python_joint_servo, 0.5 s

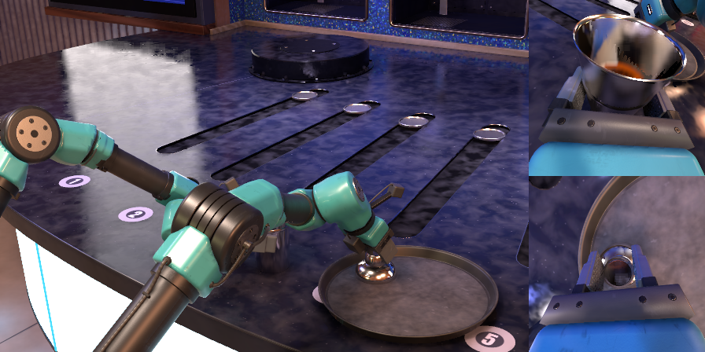R joints -13 52 70 -50 36 48, 877 -140 58, 57 -5 -82, -9 -100 0, 42. L joints -2 41 92 113 35 31, 747 54 79, 73 -66 -17, -67 -74 0, 79. Camera -244 -1050 823, 62 69 -38, 73 -68 -5
right.servo_j([-0.236, 0.914, 1.221, -0.876, 0.631, 0.841])
right.gripper.move(0.042)
left.servo_j([-0.043, 0.713, 1.606, 1.978, 0.616, 0.535])
left.gripper.move(0.079)

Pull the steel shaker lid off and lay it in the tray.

right.servo_j([-0.238, 0.910, 1.205, -0.856, 0.646, 0.818])
right.gripper.move(0.030)
left.gripper.move(0.065)
